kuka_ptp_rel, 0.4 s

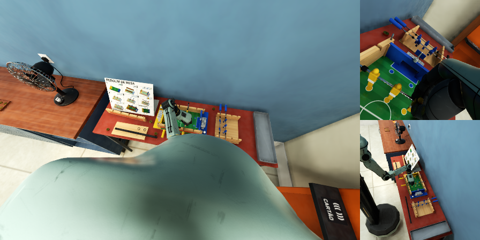R joints -32 15 75 -35 -104 108, 534 136 93, 0 0 -100, 16 -99 0, 5, tips 20 43 148, 30 66 150, 8 68 149, -13 51 68. Torso joints 844. Base. Head 20 62. Camera 91 22 985, 44 16 -88, 34 -94 0

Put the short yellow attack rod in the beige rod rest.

PTP_REL {A1 -0.05, A2 -0.21, A3 4.01, A4 -0.61, A5 -3.14, A6 -2.25}
GRIP(0.0)
SET_thumb({thumb_x 0.8, thumb_y 5.8, thumb_z -2.2})
SET_index({index_x -0.9, index_y -2.8, index_z -1.1})
SET_middle({middle_x -0.1, middle_y -1.4, middle_z -0.3})
